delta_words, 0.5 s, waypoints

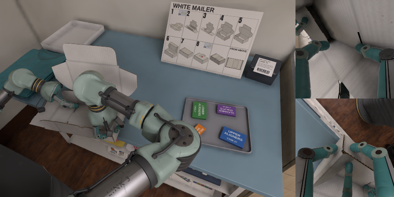R -178 588 359, 1 100 1, -100 1 9, 39, tips 0 -25 145, 21 9 145, -24 26 145. L -349 610 523, 85 51 -14, -51 86 1, 64, tips 0 33 145, 37 -21 146, -38 -22 146. Base. Camera 1511, -4 76 65, 100 6 0

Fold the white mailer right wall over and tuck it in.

R right 2 down 8 near 1 tipnear 1 close 15t500508497i491499496m512480496 L right 1 down 17 near 5 tipaway 9 tipright 4 open 20t500527501i502499500m499499500 B500500500
